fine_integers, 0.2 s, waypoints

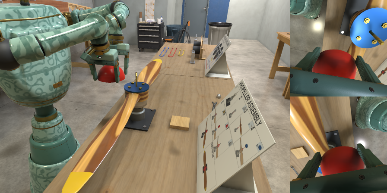R 500 -62 1130, -4 19 -98, -98 -18 0, 86. L 482 36 1128, 4 -20 -98, 98 18 0, 85. Base. Camera 967 -705 1433, -37 82 -44, 91 42 0
49970,-6186,112997,-23135,19245,2322,8556,48215,3556,112766,19018,22878,-1929,8515,0,0,0

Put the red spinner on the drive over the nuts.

52176,-1829,114642,-23070,19182,2368,8513,50410,7569,114512,18987,22838,-1976,8471,0,3,1
